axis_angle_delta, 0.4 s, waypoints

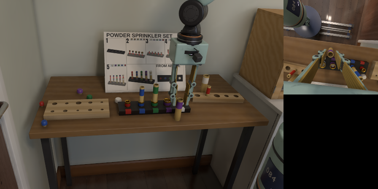R 445 -273 902, -1 1 -100, 100 0 -1, 41. Base. Camera 766 509 1368, -18 -86 -48, -98 17 6

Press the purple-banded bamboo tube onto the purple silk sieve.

position: -0.1 0.0 -0.5; rotation: -0.58 -0.82 0.00 0.3
base: 0.0 0.0 0.0
